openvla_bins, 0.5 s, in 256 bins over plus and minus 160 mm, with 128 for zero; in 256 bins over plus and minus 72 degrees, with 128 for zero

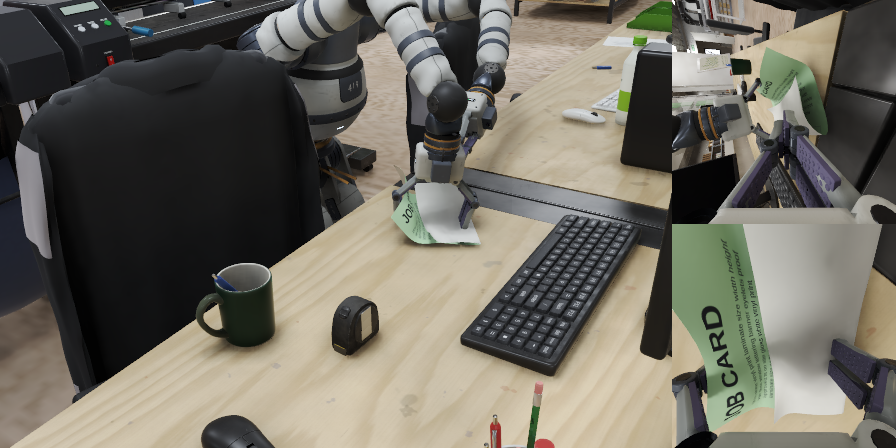R 177 -4 1256, -5 88 47, 100 7 -2, 114. L 233 -132 1339, -42 78 -47, 25 60 76, 0. Camera 594, -4 -88 -46

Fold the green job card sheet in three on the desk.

128 128 128 128 128 128 240 129 127 128 128 128 128 0
